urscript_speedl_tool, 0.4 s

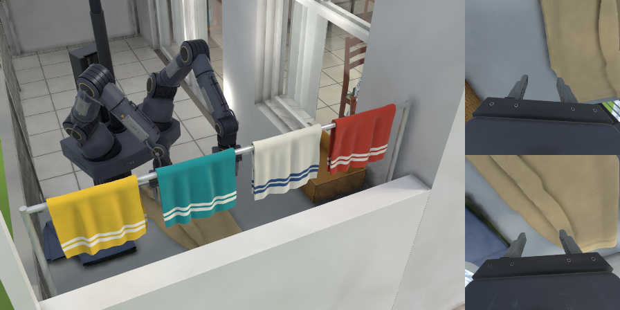R -250 1218 1337, 5 99 -11, 100 -4 8, 70. L -26 1200 1466, -1 100 0, -99 -1 -13, 60. Base. Camera 2143, 0 60 80, 100 0 0

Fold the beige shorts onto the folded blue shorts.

speedl(in_tool([0.045, 0.036, 0.019, 0.04, 0.07, 0.53]), a=5) # right
rq_move(71) # right
speedl(in_tool([-0.005, -0.028, 0.001, 0.01, 0.00, 0.50]), a=5) # left
rq_move(117) # left
set_base([0.000, 0.000, 0.000])
